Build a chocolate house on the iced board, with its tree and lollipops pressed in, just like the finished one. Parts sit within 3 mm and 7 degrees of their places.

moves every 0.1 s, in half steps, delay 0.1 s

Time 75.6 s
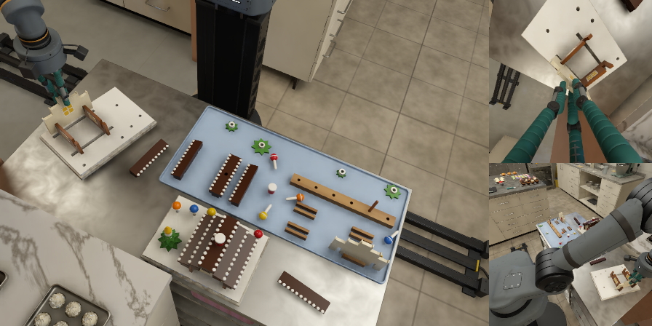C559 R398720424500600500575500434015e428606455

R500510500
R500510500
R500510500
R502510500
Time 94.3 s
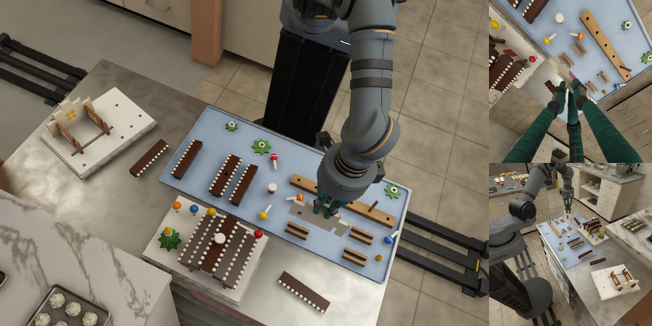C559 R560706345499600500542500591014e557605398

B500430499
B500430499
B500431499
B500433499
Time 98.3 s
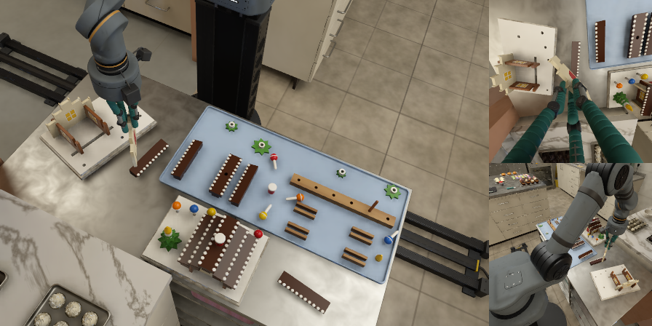C559 R446705396500600500599500513014e460598443

R452498520500536500500
R453498522500536500500
R453500522500536500500
R454500520500534500500
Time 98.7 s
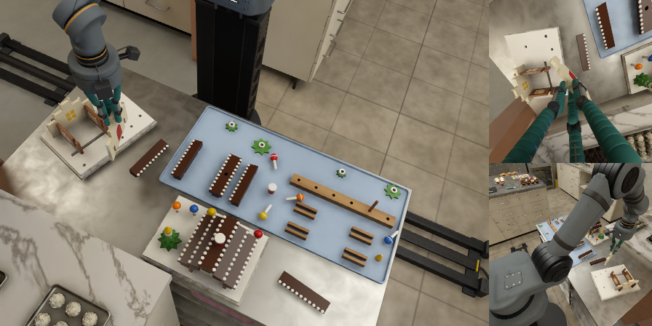C559 R435705401500600500598500482014e453598447

R451498522500534500500
R451498522500536500500
R451500522500536502500
R452500520500536502500
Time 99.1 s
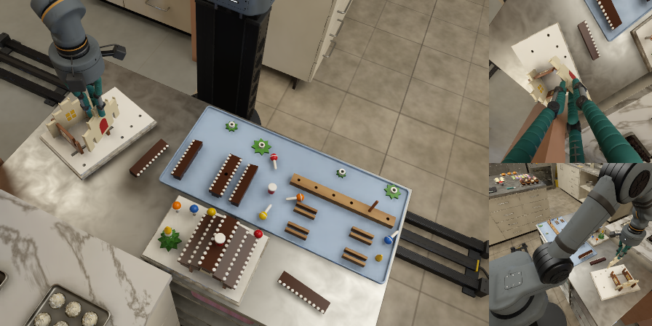C559 R426705405501600500592499460014e448598449

R452498520500534500500
R458506517500528500500
R469516513500522500500
R485524505500512500500
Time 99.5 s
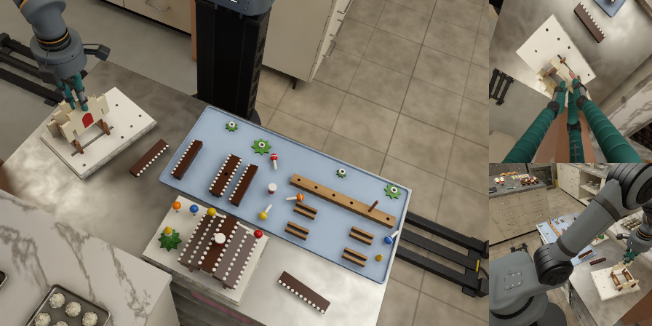C559 R415706410500600500578500437014e441600451

R496524501500504500500
hold
R500504500
hold
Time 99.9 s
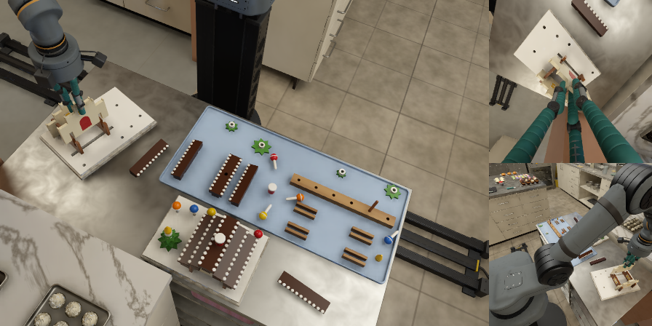C559 R413710410500600500575500434014e440602450

hold
hold
hold
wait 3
R502504500
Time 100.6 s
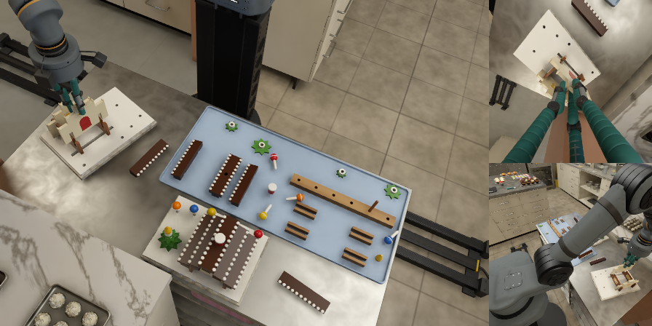C559 R413710410500600500575500434014e440602450

R504512501500502500500
R504518501
R502520500
R502522500
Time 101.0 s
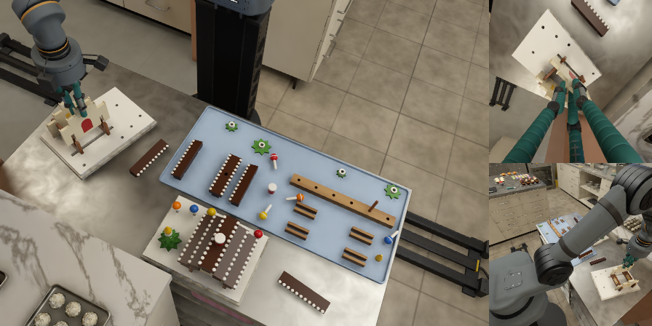C559 R414713410500600500575500434014e440603449

R502522500
R500518500
R500514500
R500508500
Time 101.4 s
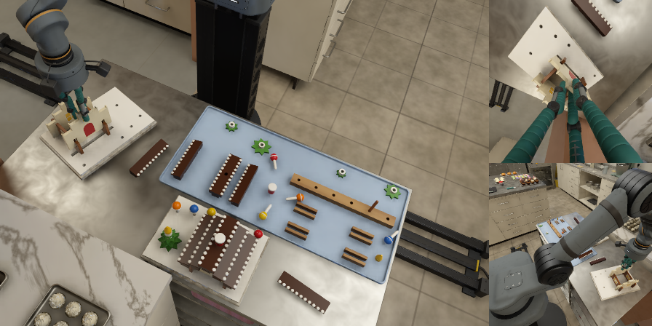C559 R414718410500600500575500434014e439605447

hold
hold
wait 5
R498504498
R498508498
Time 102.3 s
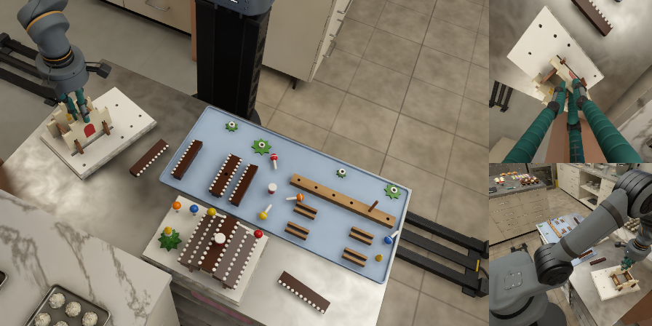C559 R414719410500600500575500434014e439605447

R500512498
R502512500
R502512500
R500512500
